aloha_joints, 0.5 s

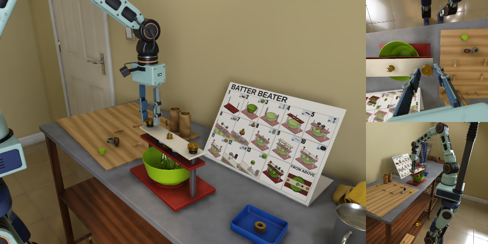R joints 32 26 14 103 -7 53 -24, 480 -171 194, 0 1 -100, -15 99 1, 43. Torso joints 435. Base. Camera -59 -905 559, 63 67 -39, 73 -68 0
[0.559, 0.448, 0.244, 1.793, -0.124, 0.917, -0.413, 0.31, 0.435, 0.000, 0.000, 0.000]

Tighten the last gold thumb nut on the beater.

[0.731, 0.479, 0.469, 1.789, -0.260, 0.940, -1.414, 0.31, 0.435, 0.000, 0.000, 0.000]
